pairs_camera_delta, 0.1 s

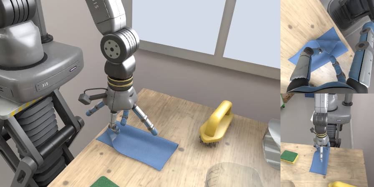R -54 86 630, -5 84 54, 36 -49 79, 22, tips 0 -18 123, 96 0 109, 0 18 124, -96 0 108. Camera 455, 3 -84 -54

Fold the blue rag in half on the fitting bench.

position x=+5 y=-20 z=-11 thumb thumb_x=+0 thumb_y=+0 thumb_z=+0 index index_x=+0 index_y=+0 index_z=+0 middle middle_x=+0 middle_y=+0 middle_z=-1 ring ring_x=+0 ring_y=+0 ring_z=+0
